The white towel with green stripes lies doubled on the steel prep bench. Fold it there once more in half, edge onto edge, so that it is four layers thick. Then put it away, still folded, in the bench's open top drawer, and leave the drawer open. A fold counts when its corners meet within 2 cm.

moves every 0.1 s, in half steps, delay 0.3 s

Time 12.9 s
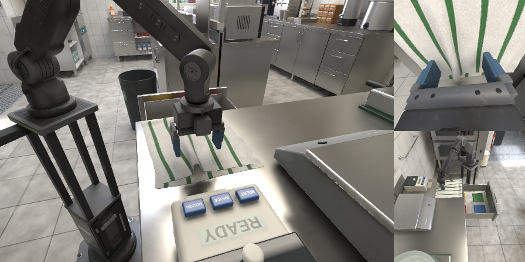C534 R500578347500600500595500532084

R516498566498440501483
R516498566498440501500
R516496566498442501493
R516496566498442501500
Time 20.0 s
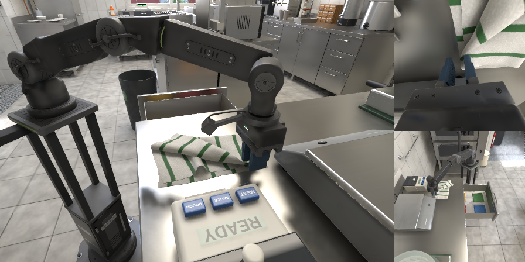C534 R531580333505600498473503596022

R422496561500506502506
R414498569499506504500
R407498573501508504500
R406500575501508504500
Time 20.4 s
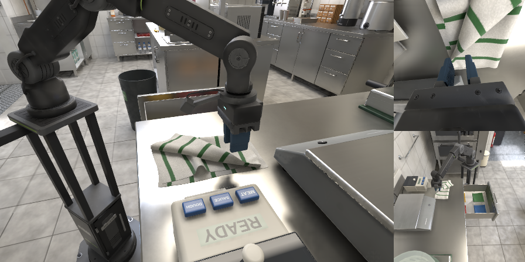C534 R519573342505600496477505597028

R409504574501506504504
R412514570500506506500
R422524561
R443530545500504502500
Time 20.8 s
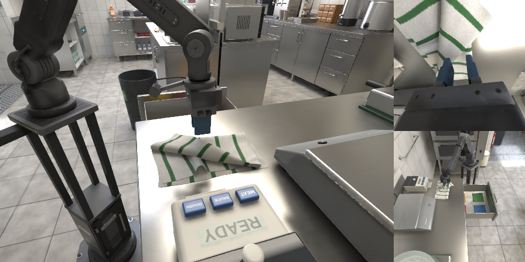C534 R500573358503600496482505598032

R464526528
hold
hold
R500500500
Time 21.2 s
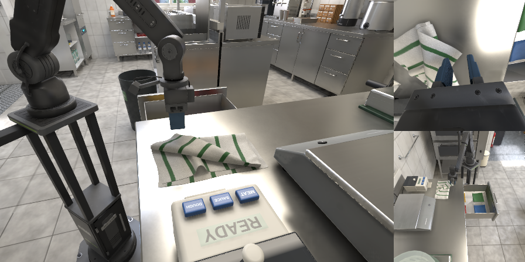C534 R485578370501600495485505599032

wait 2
R507504489501496502500
R511508480501494502500
R508506484
R503502495500498500500
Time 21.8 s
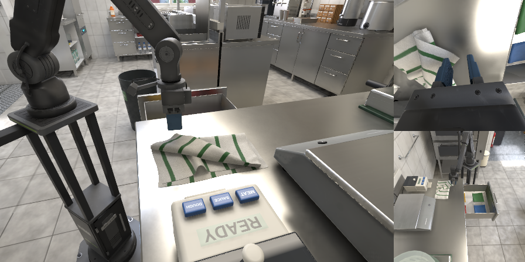C534 R484579370501600496485504599032

hold
hold
R500506500
R500518500
